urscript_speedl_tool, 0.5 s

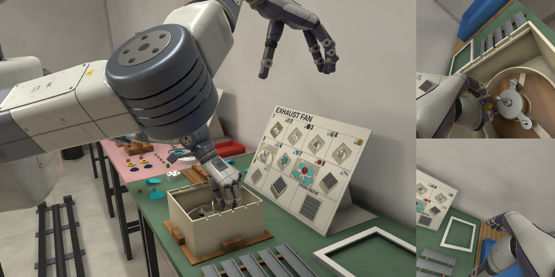R 153 86 677, 0 100 0, 98 0 17, 96, tips 15 -12 123, 21 106 124, 4 106 125, -13 107 122, -28 104 102. L 14 482 911, 11 99 5, -65 3 76, 10, tips 15 -33 124, 24 -58 125, 6 -58 126, -10 -40 59, -21 -40 54. Base. Camera 1346, -2 29 96, 100 8 0

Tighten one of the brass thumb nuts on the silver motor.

speedl(in_tool([0.000, 0.000, 0.000, 0.00, 0.00, 0.00]), a=5) # right
rq_move(0) # right
set_thumb([0.000, 0.000, 0.000]) # right
set_index([0.000, 0.000, 0.000]) # right
set_middle([0.000, 0.000, 0.000]) # right
set_ring([0.000, 0.000, 0.000]) # right
set_little([0.000, 0.000, 0.000]) # right
speedl(in_tool([-0.002, -0.002, 0.000, 0.09, 0.29, 1.86]), a=5) # left
rq_move(255) # left
set_thumb([0.000, -0.002, 0.000]) # left
set_index([0.000, 0.000, 0.000]) # left
set_middle([0.000, 0.000, 0.000]) # left
set_ring([0.000, -0.002, -0.005]) # left
set_little([-0.001, -0.003, -0.005]) # left
set_base([0.000, 0.000, 0.000])
